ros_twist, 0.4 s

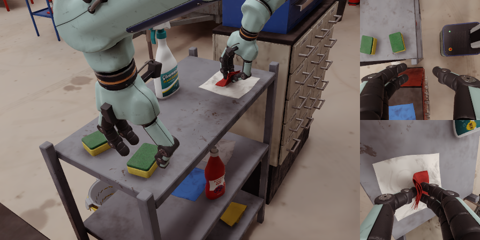R 708 -346 938, 38 -12 -92, 88 -26 39, 2, tips 0 -16 177, 15 8 179, -15 8 178. L 571 273 1092, 8 -21 -97, -100 0 -8, 60, tips 0 42 176, 15 -41 178, -15 -40 178. Camera 218 606 1478, 51 -65 -56, -82 -57 -8

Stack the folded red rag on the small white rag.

right_twist: {linear: {x: -0.008, y: 0.002, z: -0.008}, angular: {x: 0.11, y: 0.39, z: 0.00}}
right_gripper: {position: 0.000}
right_thumb: {thumb_x: 0.000, thumb_y: 0.000, thumb_z: 0.000}
right_index: {index_x: 0.000, index_y: 0.000, index_z: 0.000}
right_middle: {middle_x: 0.000, middle_y: 0.000, middle_z: 0.000}
left_twist: {linear: {x: 0.000, y: 0.000, z: 0.000}, angular: {x: 0.00, y: 0.00, z: 0.00}}
left_gripper: {position: 0.060}
left_thumb: {thumb_x: 0.000, thumb_y: 0.000, thumb_z: 0.000}
left_index: {index_x: 0.000, index_y: 0.000, index_z: 0.000}
left_middle: {middle_x: 0.000, middle_y: 0.000, middle_z: 0.000}
